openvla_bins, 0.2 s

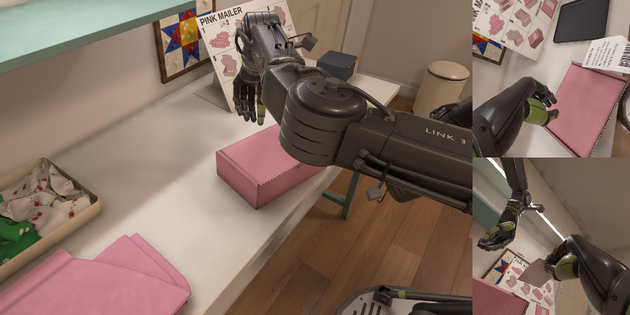R 244 -102 817, -65 -46 61, -2 -79 -62, 0, tips 16 40 124, 22 50 126, 4 53 125, -13 47 122, -28 49 110. L 54 -94 805, 4 93 37, 13 37 -92, 10, tips 15 -34 125, 21 -59 125, 4 -60 125, -13 -60 122, -28 -62 109. Base. Camera 596, 0 -77 -64

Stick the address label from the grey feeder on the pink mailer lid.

116 141 118 128 130 130 0 128 128 128 128 128 128 128 128 128 128 128 128 128 128 128 128 128 128 128 128 128 28 128 128 128 128 128 128 128 128 128 128 128 128 128 128 128 128 128 128
